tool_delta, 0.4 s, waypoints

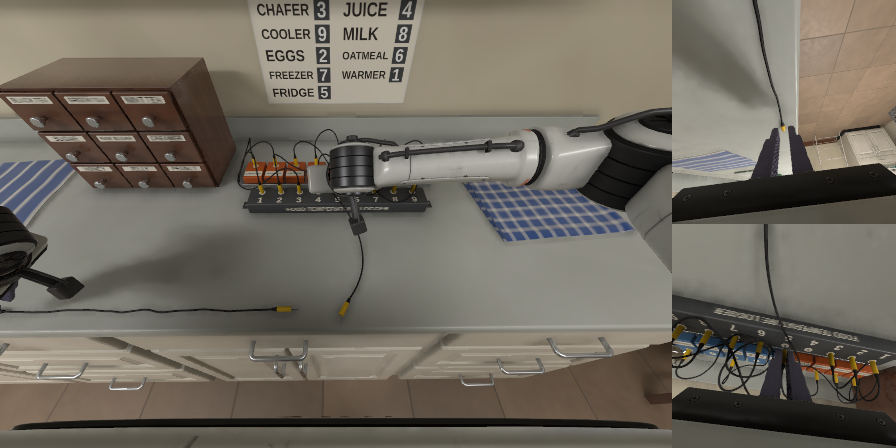R 5 381 444, -7 71 70, -100 0 -10, 9. L -582 400 158, -71 71 -1, 2 0 -100, 17. Base. Head 0 50. Camera 450, 0 77 64, 100 0 0

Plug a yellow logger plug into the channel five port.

R504499503500500500491 L500500500 B500500500
